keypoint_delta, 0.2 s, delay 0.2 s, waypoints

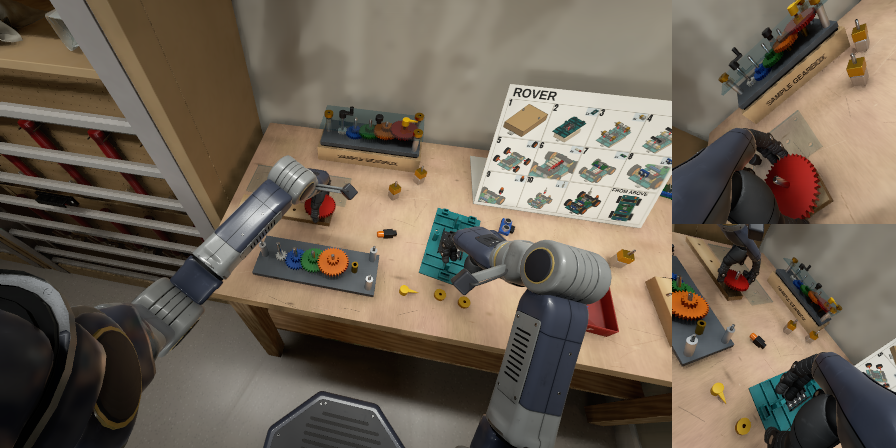R 231 550 277, 0 100 0, -22 0 98, 38, tips 15 21 124, 24 73 125, 6 74 125, -10 40 66, -21 39 59. L -41 629 498, -1 100 0, -21 0 -98, 72, tips 16 -5 125, 23 -91 125, 7 -92 125, -10 -40 60, -21 -41 53. Base. Head 12 55. Camera 685, 0 82 57, 100 0 0

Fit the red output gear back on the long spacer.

R500500500498500505501500496t500500500i501500500m500500500r500500500l500500499 L500499500503500514497500486t501479499i499511500m500511499r500499498l500499498 B500500500 E500500
